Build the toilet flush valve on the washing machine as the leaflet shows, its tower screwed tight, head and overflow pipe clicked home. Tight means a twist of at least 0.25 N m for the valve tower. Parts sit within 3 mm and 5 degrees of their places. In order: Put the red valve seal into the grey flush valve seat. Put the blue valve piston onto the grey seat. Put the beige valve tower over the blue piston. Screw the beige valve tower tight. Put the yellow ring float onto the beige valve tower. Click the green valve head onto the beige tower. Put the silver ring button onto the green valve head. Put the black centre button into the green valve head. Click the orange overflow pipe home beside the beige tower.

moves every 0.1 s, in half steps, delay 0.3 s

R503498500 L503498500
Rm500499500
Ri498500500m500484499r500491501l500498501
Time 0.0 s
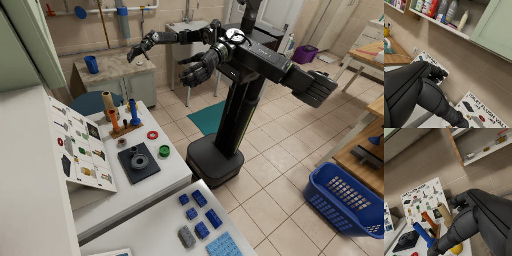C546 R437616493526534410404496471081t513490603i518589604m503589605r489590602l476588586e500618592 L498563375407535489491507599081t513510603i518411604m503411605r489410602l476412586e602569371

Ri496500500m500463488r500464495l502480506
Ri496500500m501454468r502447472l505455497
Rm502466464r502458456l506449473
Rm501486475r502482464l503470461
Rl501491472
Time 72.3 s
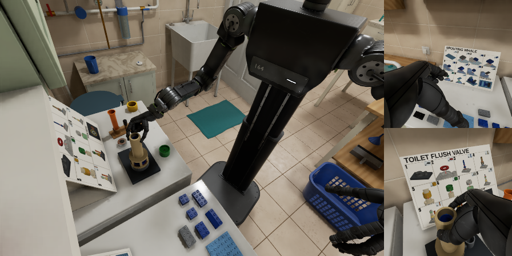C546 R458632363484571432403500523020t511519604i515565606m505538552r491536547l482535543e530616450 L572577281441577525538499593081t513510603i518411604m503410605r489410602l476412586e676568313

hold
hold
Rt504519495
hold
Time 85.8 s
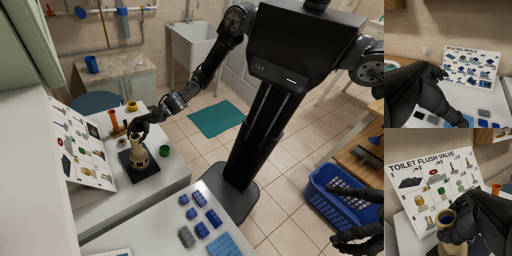C546 R458631363471568432408501539021t510518604i513564606m505538553r492536547l482535543e524614451 L572577280441577525538499593081t513510603i518411604m503410605r489410602l476412586e676568313

hold
hold
R502498504500508500500
R502498504500514500500t508521495i503475492
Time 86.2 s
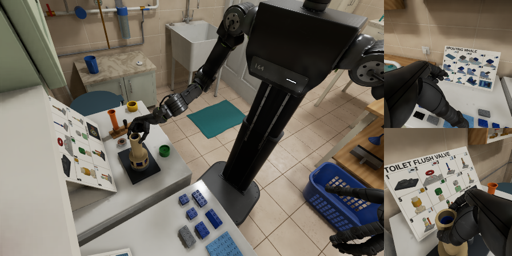C546 R458631363468568433410501544021t510517604i513563606m505538553r492536547l482535543e526615449 L572577281441577525538499592081t513510603i518411604m503410605r489410602l476412586e676568313

R502498504500518500500e508506475
R502498504500518500500
R502498504502514501500
hold
hold
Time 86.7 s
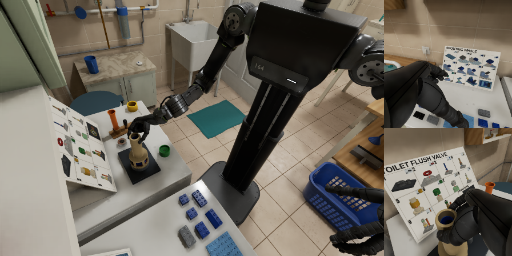C546 R457631363465568435412501548021t510517604i513563606m505538553r492536547l482535543e527615447 L572577281441577525538499592081t513510603i518411604m503410605r489410602l476412586e676568313

Rt509522494
hold
Rt506517496i501481495
Rt502506499i500494499
R502496504t499500500i500501500
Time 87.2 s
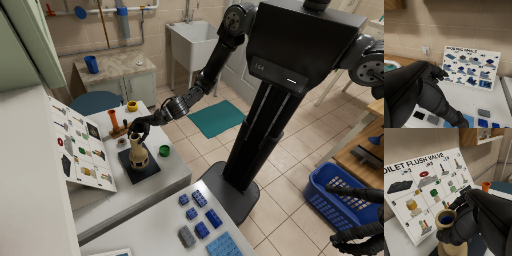C546 R457631363462568437415500552021t511516604i514563606m505539552r492536547l482535543e527616445 L572577281441577525538499592081t513510603i518411604m503410605r489410602l476412586e676568313

Rt500499500i500501500
R503494505t500498500i500501500
R504482511t500498500i500501500e514504496
R505468522t500494500i500505500m500500501r500499501l500499501e524506499
R497468550500500500500t501490500i499511499m500499504r500498503
R487478578501498498500t501486500i499514499m500500505r500499505l500499503
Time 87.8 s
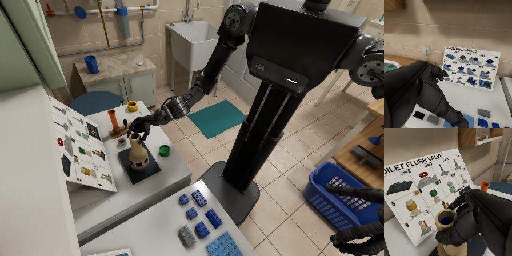C546 R458631363461568438415500553025t511514604i514566606m505538553r492536547l482535543e527616445 L573577281441577525538499592081t513510603i518411604m503410605r489410602l476412586e676568313

R474496603501494498500t501486500i499513499m500500505r500499504
R465508619504492498500i500507500m500500505l501499505
R461516624505490497500t501495500m500499504r500500502e490456617
R461518624505490497500m500499503r500500502l500499503e489446616
